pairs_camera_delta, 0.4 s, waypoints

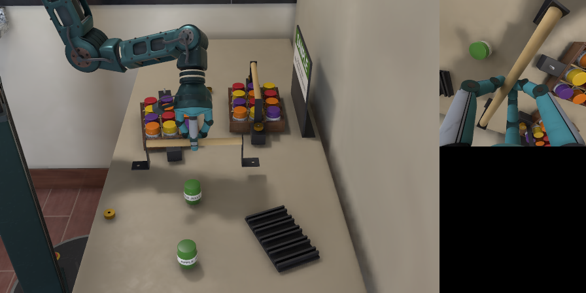R -62 -17 1178, 0 81 59, -3 -59 81, 7, tips 0 -23 152, 5 3 151, -5 3 151. Base. Camera 1632, -1 -81 -59

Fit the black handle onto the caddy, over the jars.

position x=-4 y=-22 z=-6 rotation rx=-0.5 ry=-2.8 rz=-2.1 grip=+25 thumb thumb_x=+0 thumb_y=+32 thumb_z=-18 index index_x=-34 index_y=-19 index_z=-33 middle middle_x=+33 middle_y=-19 middle_z=-32 | base forward=+0 left=+0 turn_left=+0.0
